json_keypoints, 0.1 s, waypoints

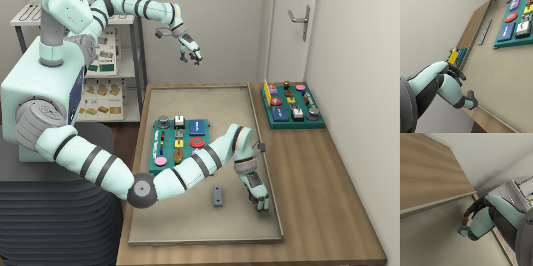R 666 -298 825, 0 -1 -100, 40 -92 1, 2, tips 15 28 91, 15 48 92, 5 36 57. L 486 343 948, 0 0 -100, -85 52 0, 18, tips 14 -18 90, 14 -61 91, 6 -36 62. Base. Camera 502 -1098 1670, 1 81 -59, 100 -2 -1
{"right": {"points": [665.0, -297.1, 944.7, 661.1, -287.7, 824.6, 669.9, -307.9, 824.8], "thumb": [14.7, 27.6, 90.7], "index": [15.3, 48.1, 91.8], "middle": [5.2, 36.3, 56.9]}, "left": {"points": [485.9, 342.7, 1068.2, 469.7, 352.9, 948.2, 502.1, 333.1, 948.2], "thumb": [13.6, -17.9, 90.2], "index": [13.9, -60.8, 91.5], "middle": [5.6, -36.2, 62.5]}, "base": [0.0, 0.0, 0.000]}

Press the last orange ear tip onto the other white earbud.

{"right": {"points": [627.7, -245.6, 957.1, 621.7, -237.5, 837.2, 633.4, -253.9, 837.1], "thumb": [14.7, 31.6, 89.7], "index": [16.3, 44.6, 89.8], "middle": [5.2, 36.3, 57.3]}, "left": {"points": [485.0, 342.4, 1068.5, 469.0, 353.0, 948.5, 501.5, 333.1, 948.5], "thumb": [13.6, -17.7, 90.2], "index": [13.4, -61.0, 91.4], "middle": [5.5, -35.5, 61.7]}, "base": [0.4, 0.8, 0.000]}
